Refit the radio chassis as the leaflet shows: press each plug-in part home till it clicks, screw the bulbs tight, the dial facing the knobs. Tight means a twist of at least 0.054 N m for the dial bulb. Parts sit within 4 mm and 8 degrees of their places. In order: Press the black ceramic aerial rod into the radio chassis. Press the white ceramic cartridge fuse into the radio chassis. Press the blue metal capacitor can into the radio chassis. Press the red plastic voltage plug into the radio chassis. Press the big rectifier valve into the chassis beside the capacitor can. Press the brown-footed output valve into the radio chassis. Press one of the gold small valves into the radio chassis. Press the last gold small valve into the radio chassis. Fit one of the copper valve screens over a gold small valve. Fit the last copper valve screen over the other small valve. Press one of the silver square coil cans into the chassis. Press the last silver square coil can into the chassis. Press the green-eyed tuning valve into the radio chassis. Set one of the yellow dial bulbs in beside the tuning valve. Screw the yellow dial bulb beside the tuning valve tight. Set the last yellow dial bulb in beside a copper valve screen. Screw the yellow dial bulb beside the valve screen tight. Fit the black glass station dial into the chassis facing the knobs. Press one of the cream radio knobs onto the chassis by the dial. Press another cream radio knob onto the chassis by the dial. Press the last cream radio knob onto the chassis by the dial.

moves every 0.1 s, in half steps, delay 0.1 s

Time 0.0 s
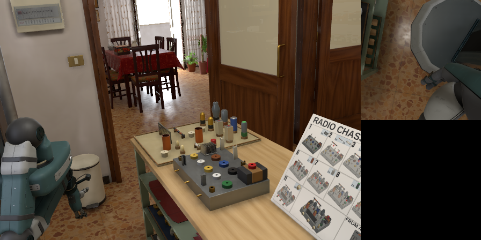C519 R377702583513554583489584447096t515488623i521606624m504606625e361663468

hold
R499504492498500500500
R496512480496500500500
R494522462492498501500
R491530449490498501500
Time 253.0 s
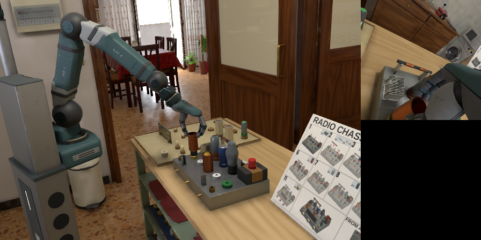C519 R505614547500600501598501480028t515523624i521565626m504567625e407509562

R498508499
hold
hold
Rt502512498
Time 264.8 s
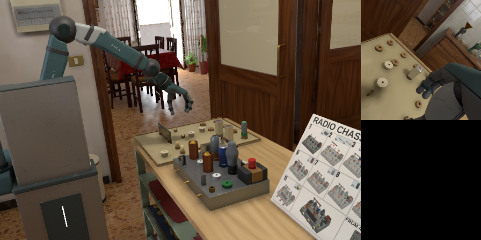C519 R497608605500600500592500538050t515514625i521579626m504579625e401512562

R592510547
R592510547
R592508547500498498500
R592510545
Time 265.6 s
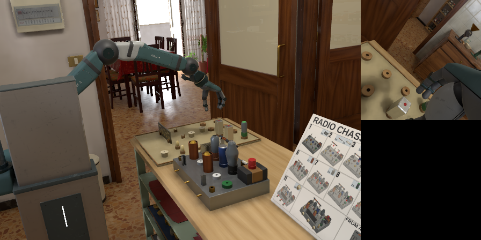C519 R534614624499600500592501540050t515514625i521579626m504579625e431538575

R522546509
R510536502
R502520500
hold
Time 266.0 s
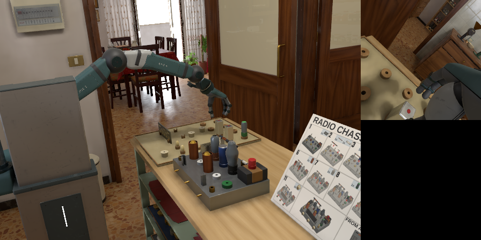C519 R537622625500600500592500540050t515514625i521579626m504579625e435544577

hold
hold
R500506500
R500514500
R500518502
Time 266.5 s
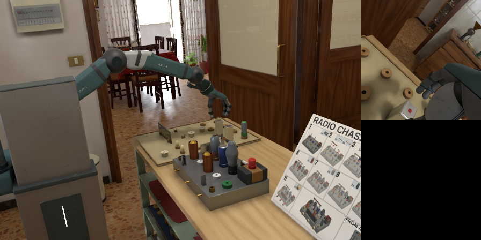C519 R537623625500600500592500540050t515514625i521579626m504579625e435544577

R498518501
R498518500
R498518500
R500518500
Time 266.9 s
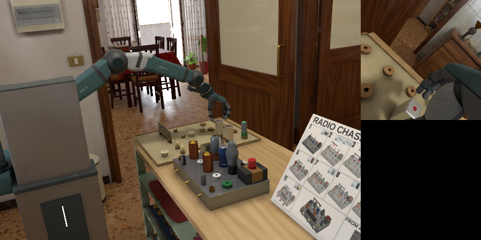C519 R537627625500600500592500540050t515514625i521579626m504579625e436546577

R500516500
R500510500
hold
hold
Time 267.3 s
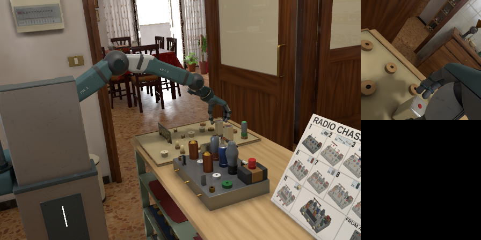C519 R537630625500600500592500540050t515514625i521579626m504579625e436547578

hold
Rt500507500i500495500m500495500
hold
Rt500506500i500494500m500495500
Rt500505500i500494500m500495500
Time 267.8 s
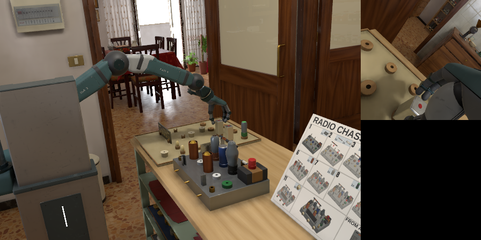C519 R537630625500600500592500540039t516521625i521574626m504575625e436546578

Rt500504500i500494500m500496500
Rt499504500i500494500m500496500
Rt499504500i500494500m500496500
Rt500505500i500494500m500496500
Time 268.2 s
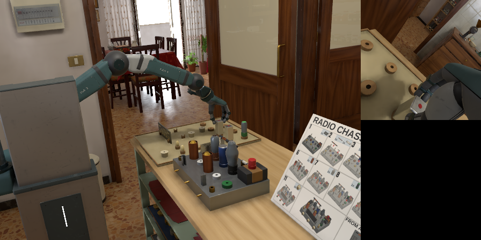C519 R537630625500600500592500540029t515525625i521567626m504569625e436546578

Rt500500499i500499499m500496500
Ri500500499m500495500
Rt501511497i499491498m500498499
Rt502522494i499485496m500497498
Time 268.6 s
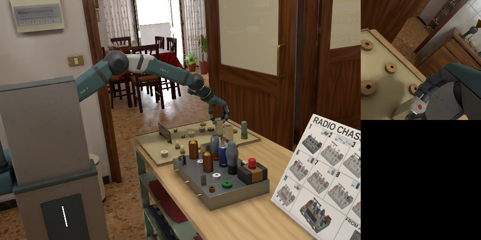C519 R537630625500600500592500540027t515524624i521566625m504566625e436547578

Rt503530491i499481494m500494497
Rt503528491m500493497
hold
R500492500
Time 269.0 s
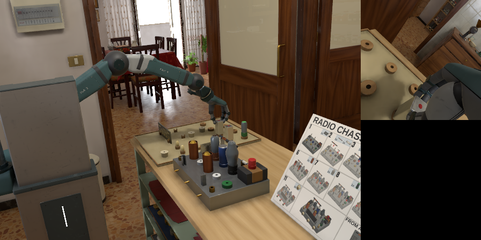C519 R537630625500600500592500540024t514527624i521565626m504567625e436546578

R500482500
R500466498
R500450498
R499436498
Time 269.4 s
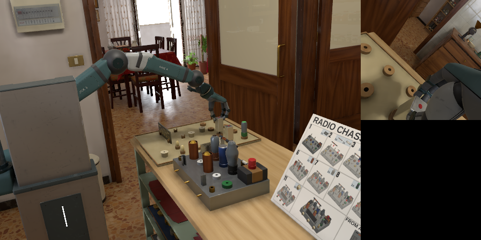C519 R537623625500600500592500540024t514527624i521565626m504567625e435544577

R494424499
R487418495
R476418490
R461428482
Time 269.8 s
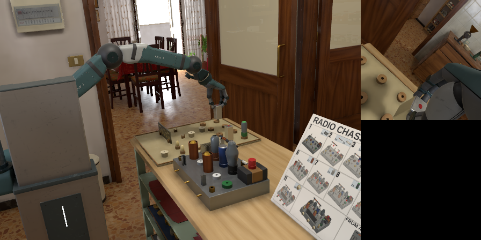C519 R534606624500600500592500540024t514527624i521565626m504567625e430536575

R446442475
R435458470
R429474469
R425488468
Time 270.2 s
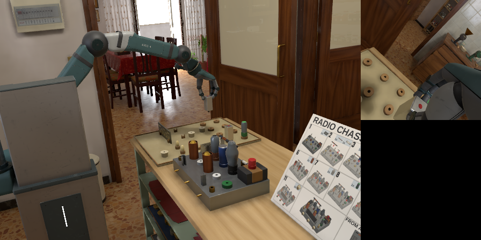C519 R521597618501600500592499540024t514527624i521565626m504567625e417523569

R422498465
R420500464500502502500
R420500464
R420500464
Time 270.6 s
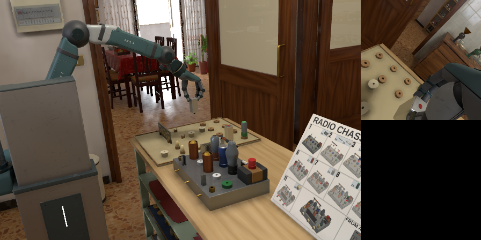C519 R504597610500600501592499539024t514527624i521565626m504567625e403513563

R420500464
R428498466
R438498469
R450500476
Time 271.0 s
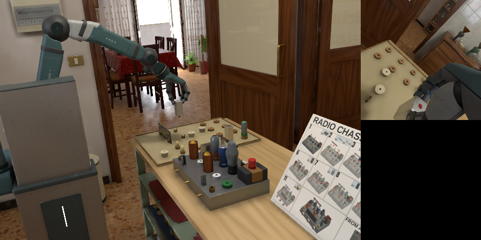C519 R488596603500600500592499539024t514527624i521565626m504567625e389508557

R465500483
R480500491
R491500496
hold
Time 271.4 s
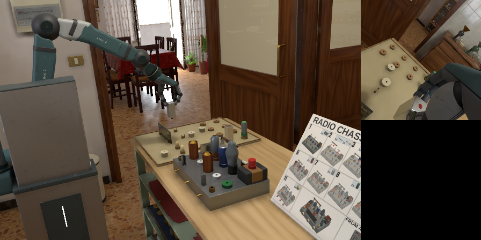C519 R483596601500600500592500539024t514527624i521565626m504567625e384507555

Rt504526492i499480493
hold
R502500499 B498500501
B491500501
B482500501
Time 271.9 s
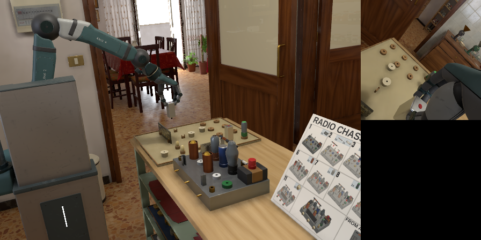C519 R483597600500600500592500539024t515527624i521565626m504566625e385507554

B472500500
B463500500
B455500500
B448500501
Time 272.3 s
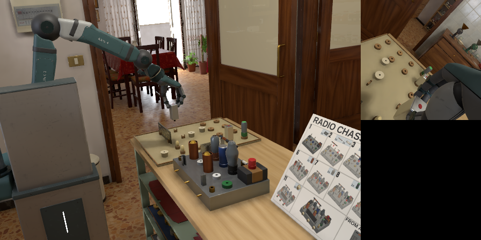C519 R488596588500600500592500539024t515527624i521565626m504566625e390507540

B442500501
B437500501
B434500500
B431500500
